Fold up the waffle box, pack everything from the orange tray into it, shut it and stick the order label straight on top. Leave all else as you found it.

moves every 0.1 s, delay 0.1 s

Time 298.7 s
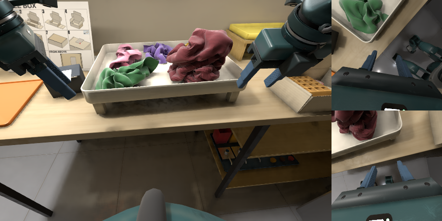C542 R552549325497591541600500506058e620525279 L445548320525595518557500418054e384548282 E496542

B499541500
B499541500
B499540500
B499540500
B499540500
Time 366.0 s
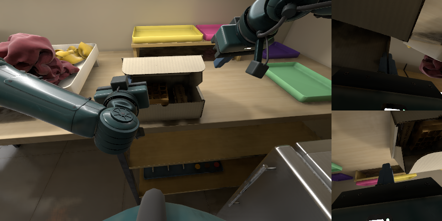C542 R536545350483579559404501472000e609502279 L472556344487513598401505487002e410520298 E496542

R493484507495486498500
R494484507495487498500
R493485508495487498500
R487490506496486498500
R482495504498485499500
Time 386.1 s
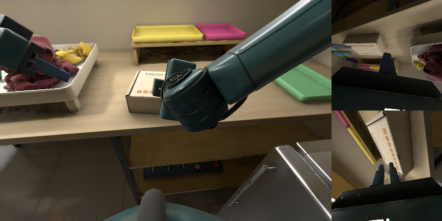C542 R500555334488542590484588456018e567487292 L443541322530578555412500547000e369524252 E496542

R493504497513500494500e463499502 L496499499
R493504497513500494500
R493503498514500494504
R492504498513500494500
R492504498513500494500
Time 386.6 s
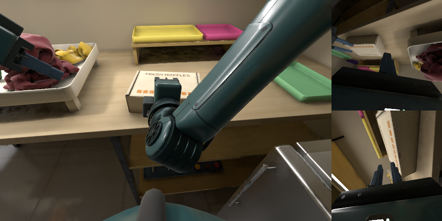C542 R496557332491520598495598480022e546489294 L442541322530579554412500548000e369524252 E496542

R492503497513500495500
R493503497512499495500
R496502498508500497500
R498501499503500499505
hold
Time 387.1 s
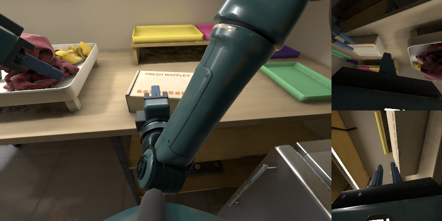C542 R493558331492503600501600497026e533493294 L442541322530579554412500548000e369524252 E496542

hold
R501500500500500500497
hold
hold
hold
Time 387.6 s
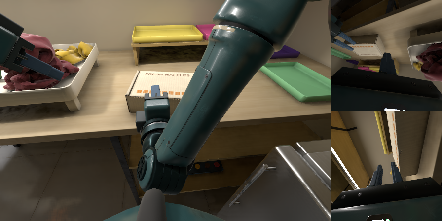C542 R493558331491503600502600497024e533493294 L442541322530579554412500548000e369524252 E496542

hold
B500501500
B500503500
B500505500
B500507500
B500509500
B500511500
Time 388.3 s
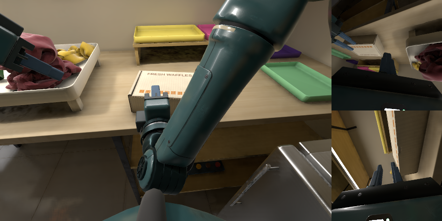C542 R493558331491503600501600497024e533493294 L442541322530579554412500548000e369524252 E496542

B500512500
B499513500
B499515500
B500517500
B500519500
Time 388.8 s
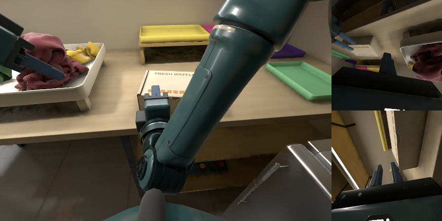C542 R493558331491503600501600497024e533493294 L442541322530579554412500548000e369524252 E496542

B500520500
B500522500
B499523500
B499524500
B500525500
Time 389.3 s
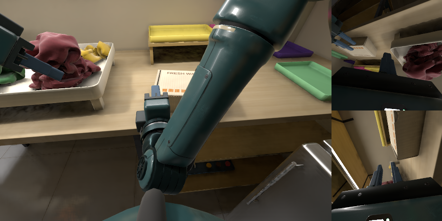C542 R493558331491503600502600497024e533493294 L442541322530579554412500548000e369524252 E496542

B500527500
B499529500
B499530500
B500531500
L500500501 B500532500
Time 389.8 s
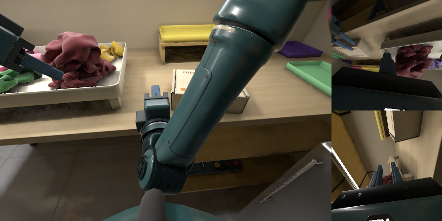C542 R493558331491503600501600497024e533493294 L442541322530579554412500548000e369524252 E496542

B499533500
B499534500
B499534500
B500535500
B500537500
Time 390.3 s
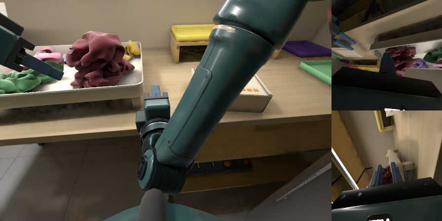C542 R493558331491503600502600497024e535493294 L442541322530579554412500548000e371524252 E496542

B499538500
B499538500
B499538500
B499539500
B499539500
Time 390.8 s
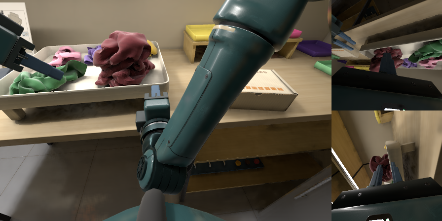C542 R493558331491503600502600497024e533493294 L442541322530579554412500548000e369524252 E496542

B500540500
B500540500
B499540500
B499540500
B499541500
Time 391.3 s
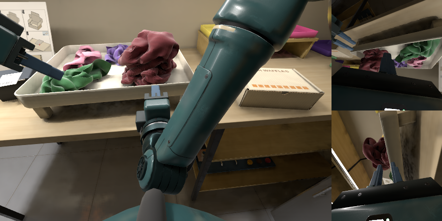C542 R493558331491503600502600497024e536493294 L442541322530579554412500548000e371524252 E496542

B499541500
B499540500
B500540500
B500540500
B499540500
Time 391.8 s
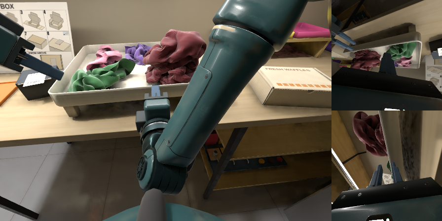C542 R493558331491503600502600497024e533493294 L442541322530579554412500548000e369524252 E496542

B499539500
B499539500
B499538500
B499538500
B500537500
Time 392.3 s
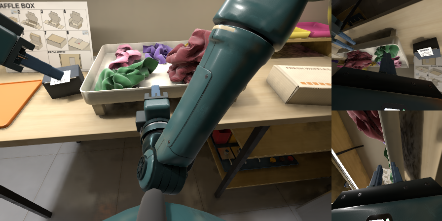C542 R493558331491503600502600497024e533493294 L442541322530579554412500548000e369524252 E496542

B500537500
B500536500
B499534500
B499533500
B499533500
